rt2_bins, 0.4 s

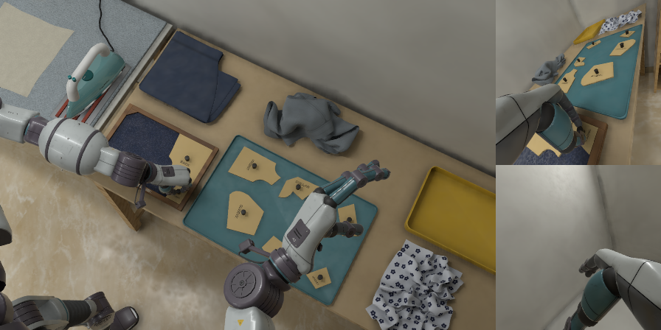R 723 -220 1570, 94 -15 -31, 35 39 85, 119, tips 21 -14 152, 30 130 154, 6 130 154. L 498 223 837, -2 -2 -100, -98 20 1, 2, tips 21 -41 153, 24 -72 154, 9 -55 79. Camera 395 -351 2489, 19 30 -93, 86 -52 1

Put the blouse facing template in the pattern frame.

0 128 128 128 128 128 128 0 128 128 128 128 128 128 128 128 128 129 128 128 128 128 128 255 128 128 128 128 128 128 128 128 128
